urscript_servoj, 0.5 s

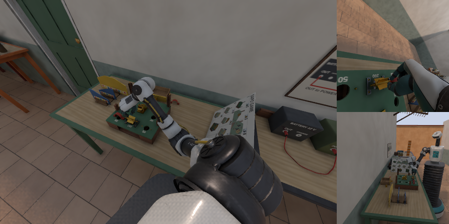R joints 29 19 108 54 -99 -56, 525 -223 159, 25 -3 -97, 30 95 5, 1, tips 15 35 124, 16 59 126, 6 44 75, -10 40 66, -21 39 60. Torso joints 326. Base. Head -46 46. Camera 72 -62 665, 45 -50 -74, -72 -70 4
servoj([0.5011, 0.3336, 1.8768, 0.9338, -1.7354, -0.9716])
rq_move(253)
set_thumb([0.015, 0.035, 0.124])
set_index([0.016, 0.059, 0.126])
set_middle([0.006, 0.044, 0.075])
set_ring([-0.010, 0.040, 0.066])
set_little([-0.021, 0.039, 0.060])
set_torso([0.326])
set_base([0.000, 0.000, 0.0000])
set_head([-0.7997, 0.8006])

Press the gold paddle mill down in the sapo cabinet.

servoj([0.4806, 0.3260, 1.8631, 0.9203, -1.7118, -0.9962])
rq_move(252)
set_index([0.016, 0.058, 0.126])
set_middle([0.006, 0.043, 0.075])
set_little([-0.021, 0.039, 0.059])
